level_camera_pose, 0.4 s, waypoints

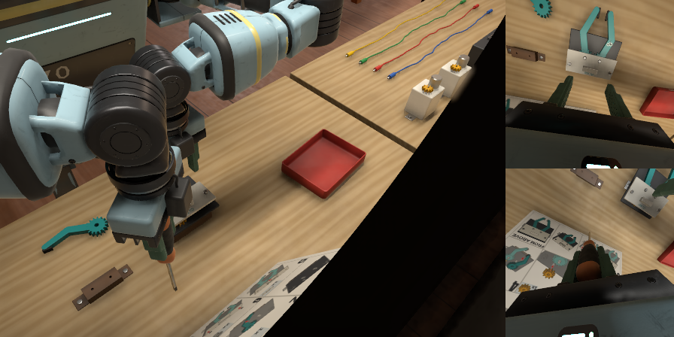R -110 441 277, 0 100 0, 14 0 99, 29. L -127 532 474, 0 100 0, 74 0 68, 60. Base. Camera 688, 1 74 68, 100 -2 0
R473610319500600500514500599029 L468633368500600500574500568060 B500500500

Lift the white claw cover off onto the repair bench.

R473610319500600500514500599000 L469654368500600500574500567065
